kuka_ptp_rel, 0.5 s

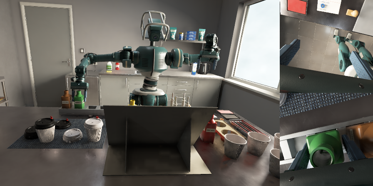R joints 112 103 -124 105 -100 60 5, 368 -532 95, 34 0 -94, 0 -100 0, 66. L joints 14 95 21 124 115 -115 40, 279 380 342, 0 0 -100, 0 -100 0, 110. Torso joints 505. Base. Camera 1462 -202 467, -96 8 -27, 7 100 5

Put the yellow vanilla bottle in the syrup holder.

R: PTP_REL {A1 3.88, A2 2.88, A3 1.14, A4 1.99, A5 -0.47, A6 5.30, A7 -0.94}
L: PTP_REL {A1 0.07, A2 -0.43, A3 -0.09, A4 0.20, A5 -0.29, A6 -0.17, A7 0.14}
SET_torso({t1 1.6})
